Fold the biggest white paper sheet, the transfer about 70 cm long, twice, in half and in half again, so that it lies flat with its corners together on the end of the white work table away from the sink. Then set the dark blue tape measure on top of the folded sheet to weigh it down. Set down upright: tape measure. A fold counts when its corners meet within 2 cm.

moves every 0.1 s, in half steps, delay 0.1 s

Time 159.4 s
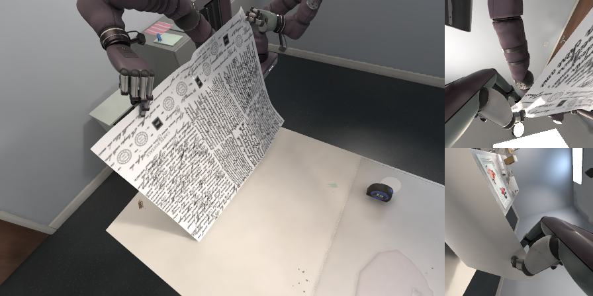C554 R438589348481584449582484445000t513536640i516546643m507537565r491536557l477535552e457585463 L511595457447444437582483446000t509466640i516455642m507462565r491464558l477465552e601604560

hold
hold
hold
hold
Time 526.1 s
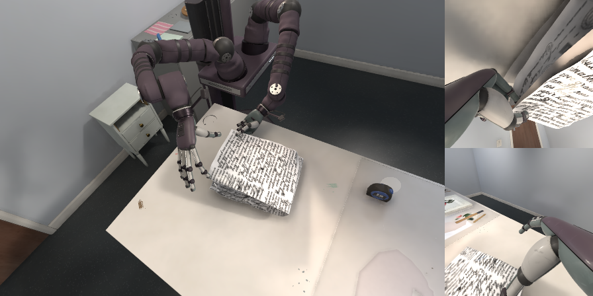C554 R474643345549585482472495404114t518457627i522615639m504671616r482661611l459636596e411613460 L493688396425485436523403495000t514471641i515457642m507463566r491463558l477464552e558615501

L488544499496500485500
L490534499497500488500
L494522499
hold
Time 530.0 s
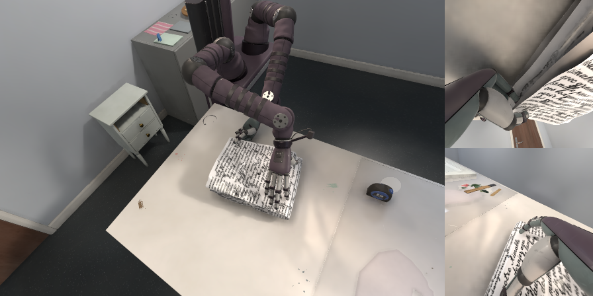C554 R542697342526595481456494410114t518457627i522615639m504671616r482661611l459636596e462616419 L490697395423491437514401497000t514471641i515457642m507463566r491463558l477464552e555618500

R512568499
R510564497
R512562497
R513556496
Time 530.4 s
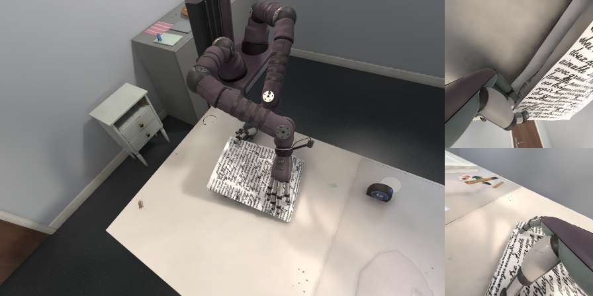C554 R544706342527595482457496410114t518456626i522615639m504671616r482661611l459636596e464622417 L491697395423491436514401498000t514471641i515457642m507463566r491463558l477464552e555618500

R509536495
hold
hold
hold
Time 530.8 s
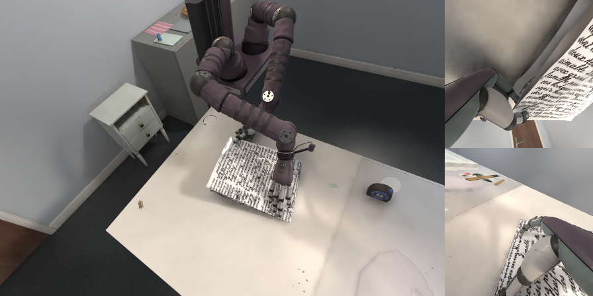C554 R545711341526595481456494410114t519456626i521616639m504671616r482661611l459636596e466626416 L491697395423491437514401498000t514471641i515457642m507463566r491463558l477464552e554618499

R498514502
hold
R498514502
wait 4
R498500502
R496488501
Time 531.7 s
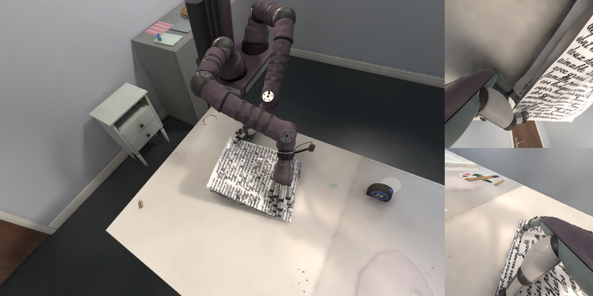C554 R545711341526594480456493411114t519456626i521616639m504671616r482661611l459636596e467626416 L491697395423491437514401498000t514471641i515457642m507463566r491463558l477464552e554618499

R496476501
R496464501e497476506
R491456493
R486458482
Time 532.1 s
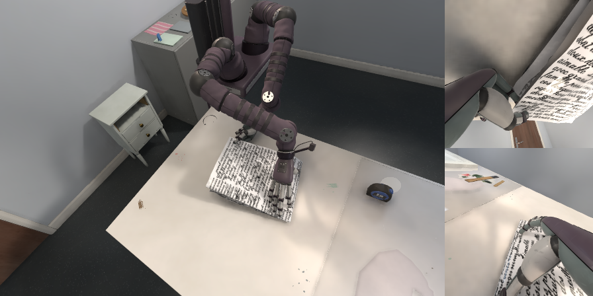C554 R545708341526595481456494410114t518457627i522615639m504671616r482661611l459636596e466624416 L490697395423491437514401497000t514471641i515457642m507463566r491463558l477464552e554618499

R478472465
R475488459
R477508461
R482522470
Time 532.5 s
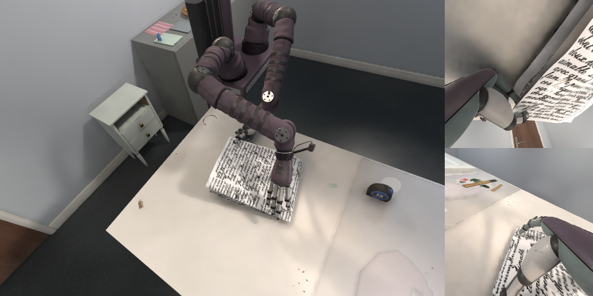C554 R542703335526595481456494410114t518457627i522615639m504671616r482661611l459636596e465622417 L490697395423491437514401497000t514471641i515457642m507463566r491463558l477464552e555618499

R488532482
R497536492
R502536498
R504534500
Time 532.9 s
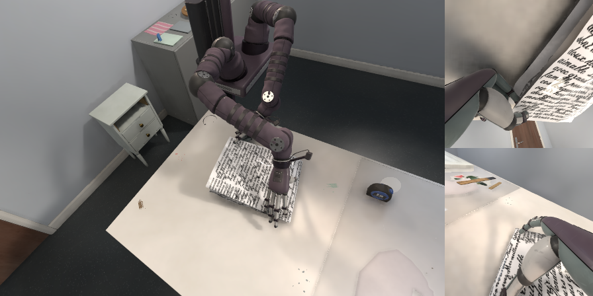C554 R540708331526595482456495410114t518457627i522615639m504671616r482661611l459636596e465627416 L490697395423491437514401497000t514471641i515457642m507463566r491463558l477464552e555618499

R504524502
R502514502
R504498502
R504482502
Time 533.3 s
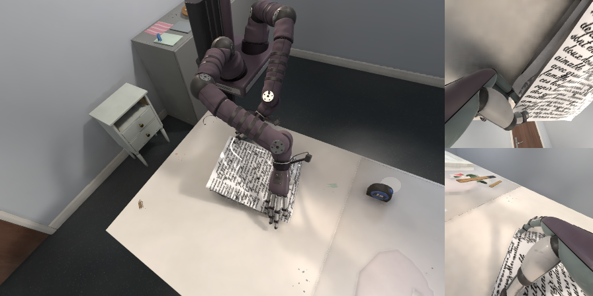C554 R540711330526595481456494410114t517456626i522615639m504671616r482661611l459636596e466629415 L491697395423491437514401498000t514471641i515457642m507463566r491463558l477464552e554618499

R503468504
R505458509
R508456529
R516464552
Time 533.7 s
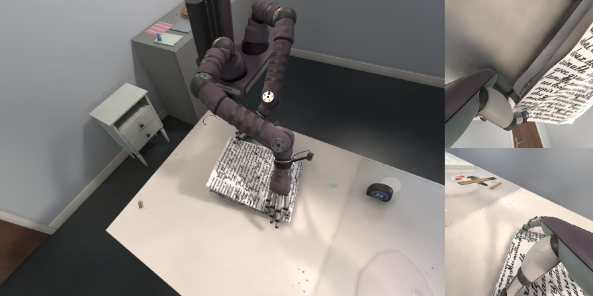C554 R541706331526595481456494410114t517457627i522615639m504671616r482661611l459636596e466625416 L490697395423491437514401497000t514471641i515457642m507463566r491463558l477464552e555618499

R521478571e497464510
R524492580
R525506576
R524516567
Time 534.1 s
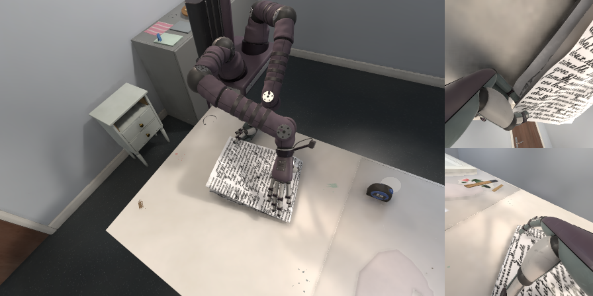C554 R544703341526595481456494410114t517457627i522615639m504671616r482661611l459636596e465620417 L490697395423491437514401498000t514471641i515457642m507463566r491463558l477464552e555618499

R518526547
R513532528
R507540511
R506540503
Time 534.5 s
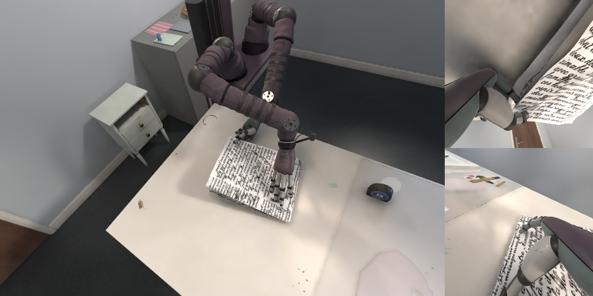C554 R548707350526595481456494410114t517457627i522615639m504671616r482661611l459636596e466620417 L490697395423491437514401498000t514471641i515457642m507463566r491463558l477464552e555618499

R504530499
hold
hold
hold
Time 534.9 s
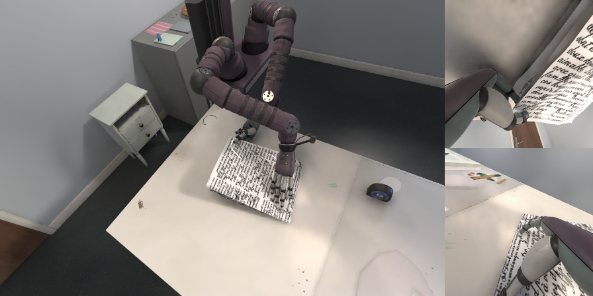C554 R549711350526595480456493410114t518456626i521616639m504671616r482661611l459636596e467623416 L491697395423491437514401498000t514471641i515457642m507463566r491463558l477464552e555618499

hold
hold
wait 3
L498494504
L498490504t502488496i502508495m500500501r500501501l501501501
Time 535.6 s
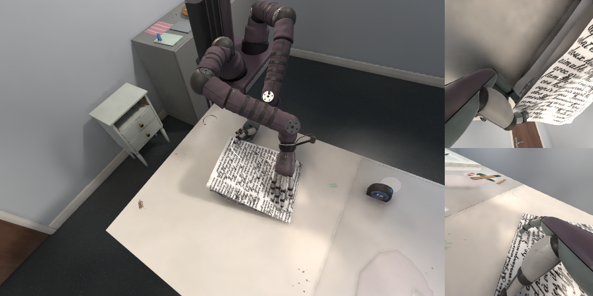C554 R549711350526594480456493411114t517456626i521616639m504671616r482661611l459636596e467623416 L491697395423491437514401498000t514471641i515457642m507463566r491463558l477464552e554618499

L498486504t501498498i500494498m500501506r500502505l501503505
L499486506t501508499i500482499m499502511r500505509l501502506
L514488518t500511500i499480500m499501507r500504509l501504508
L532492532t500511501r500501507l500501506
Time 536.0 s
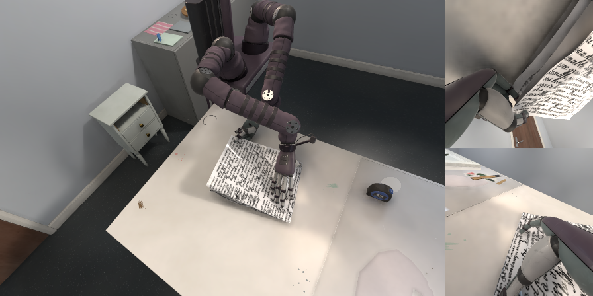C554 R549711350526594480456493411114t518456626i522616639m504671616r482661611l459636596e468624416 L490695396423491437514401497004t515473639i515445640m507465575r491467565l478467557e554617500

L553494547t500505500m500500503r500500504l500501504
L563492558i500499500m500501505
L575492562500502502500
L583490565502502502500
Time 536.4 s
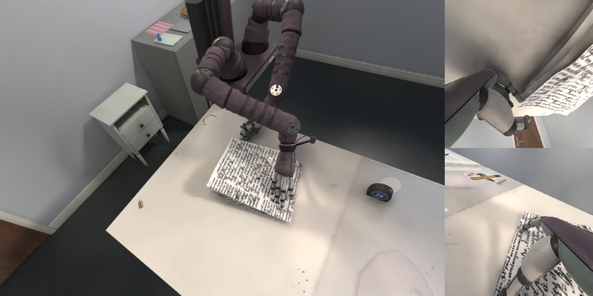C554 R549711350526594480456493411114t518456626i522616639m504671616r482661611l459636596e468624416 L500694404423491436514401498016t515481639i515435641m506465579r491468570l478468562e563613504

L595490560501504504500
L604486557501504506500
L612486556501504506500
L614484558501504506500
